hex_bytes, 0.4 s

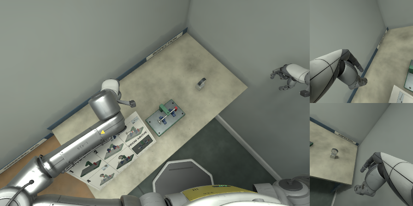R 558 786 372, 0 100 1, -39 -1 92, 29, tips 13 19 133, 16 82 135, 7 47 80, -11 43 71. L -177 737 289, -4 100 -1, 14 0 -99, 11, tips 15 -31 134, 17 -70 136, 7 -47 80, -11 -43 71. Base. Camera 1118, -2 94 33, 100 2 0

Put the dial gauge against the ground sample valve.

8088037FE800800800B8A8008008008008008008008008008008008006AC8187A980D86B862E58800800800800800800800800800800800800800800800
